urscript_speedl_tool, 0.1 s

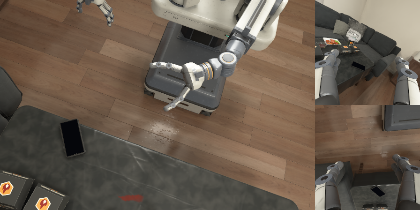R -147 901 764, 0 100 -1, 94 -1 -35, 116, tips 0 -67 146, 12 66 147, -12 66 147. L 106 806 410, -93 7 -37, -37 -38 85, 126, tips 0 75 145, 12 -74 147, -12 -74 147. Camera 1692, 11 91 39, 99 -12 0

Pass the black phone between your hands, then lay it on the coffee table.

speedl(in_tool([-0.154, 0.031, 0.066, -0.16, -0.26, 0.74]), a=5) # right
rq_move(52) # right
set_thumb([0.000, 0.022, -0.009]) # right
set_index([0.000, -0.044, -0.009]) # right
set_middle([0.000, -0.044, -0.009]) # right
speedl(in_tool([0.000, 0.000, 0.000, 0.00, 0.00, 0.00]), a=5) # left
rq_move(0) # left
set_thumb([0.000, 0.000, 0.000]) # left
set_index([0.000, 0.000, 0.000]) # left
set_middle([0.000, 0.000, 0.000]) # left
